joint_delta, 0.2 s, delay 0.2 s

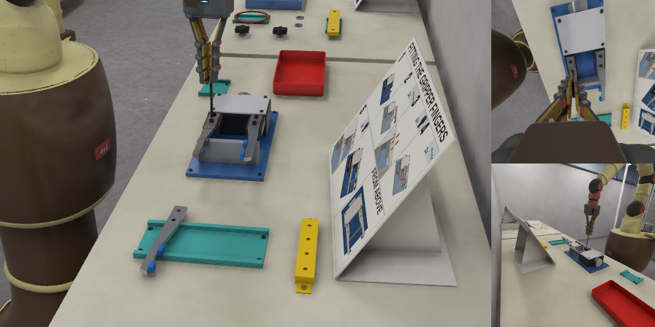R joints -8 -16 52 99 -6 45 -83, 459 39 181, 1 -8 -100, 100 9 0, 4. Torso joints 258. Base. Camera 984 -1097 691, -32 80 -50, 93 36 -1

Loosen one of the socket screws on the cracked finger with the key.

R506510497490511516714496 B500500500
